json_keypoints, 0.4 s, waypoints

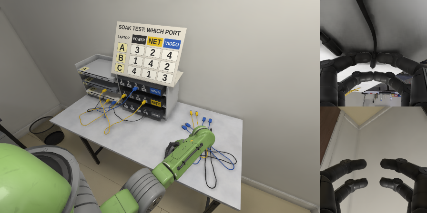R 509 -411 1103, 50 -35 -79, 57 82 0, 20, tips 18 -18 131, 18 18 130, -18 18 131, -18 -18 131. L 471 156 809, -13 54 -83, -97 -24 0, 6, tips 19 11 129, 18 -11 130, -18 -6 130, -18 6 130. Base. Head 25 41. Camera 108 34 1500, 68 32 -66, 42 -91 0
{"right": {"points": [448.6, -368.2, 1197.1, 497.4, -427.3, 1102.6, 520.5, -394.2, 1102.5], "thumb": [18.4, -17.9, 130.7], "index": [18.4, 18.5, 130.2], "middle": [-18.4, 17.7, 130.9], "ring": [-18.4, -18.2, 130.6]}, "left": {"points": [487.2, 91.3, 909.0, 458.7, 153.2, 809.4, 483.9, 159.5, 809.5], "thumb": [18.6, 11.0, 129.2], "index": [18.4, -11.0, 129.6], "middle": [-18.4, -6.2, 130.1], "ring": [-18.4, 5.7, 130.3]}, "base": [0.0, 0.0, 0.000], "head": [0.433, 0.722]}

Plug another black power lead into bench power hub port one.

{"right": {"points": [449.7, -368.8, 1196.4, 498.3, -428.0, 1101.8, 521.7, -394.6, 1101.7], "index": [18.4, 18.6, 130.3], "middle": [-18.4, 17.6, 131.0], "ring": [-18.4, -18.8, 130.5]}, "left": {"points": [492.9, 64.8, 887.6, 460.3, 153.2, 812.6, 479.7, 158.0, 812.4], "thumb": [18.6, 7.0, 128.1], "index": [18.4, -2.0, 126.5], "middle": [-18.4, 1.9, 126.1], "ring": [-18.4, -2.4, 126.2]}, "base": [-0.1, 0.0, 0.000]}
